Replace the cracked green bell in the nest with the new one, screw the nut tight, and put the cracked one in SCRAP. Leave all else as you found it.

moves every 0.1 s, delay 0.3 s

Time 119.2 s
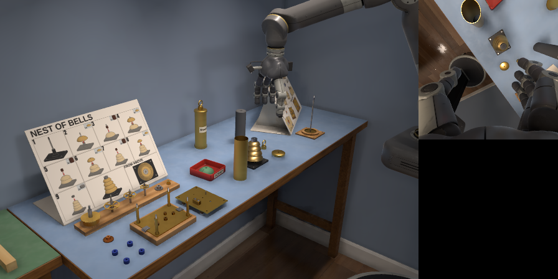C523 R554612595500600500477500597119t500427676i530570678m500570679r470570678e645515567

hold
hold
hold
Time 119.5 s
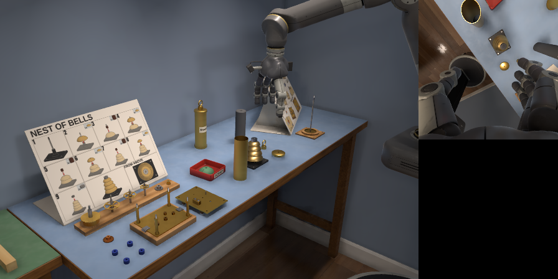C523 R554612595500600500477500597119t500427676i530570678m500570679r470570678e645515567

done
